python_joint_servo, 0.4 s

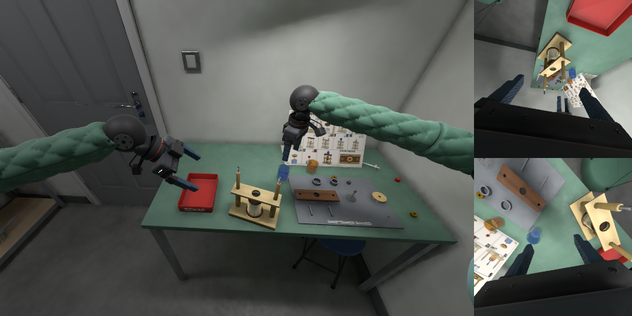R joints 75 59 -71 119 86 -98 15, 672 -282 258, -1 1 -100, -68 73 1, 79. L joints 73 57 -72 136 90 -58 -19, 559 70 304, 9 -65 -75, 99 -3 15, 109. Torso joints 679. Base. Camera 147 -10 689, 76 -9 -64, -12 -99 0
right.servo_j([1.303, 1.024, -1.242, 2.074, 1.499, -1.714, 0.268])
right.gripper.move(0.079)
left.servo_j([1.282, 0.999, -1.258, 2.371, 1.571, -1.009, -0.328])
left.gripper.move(0.109)
torso.move(0.679)
base.move(0.000, 0.000, 0.000)

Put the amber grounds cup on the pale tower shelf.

right.servo_j([1.264, 1.071, -1.252, 1.939, 1.452, -1.655, 0.224])
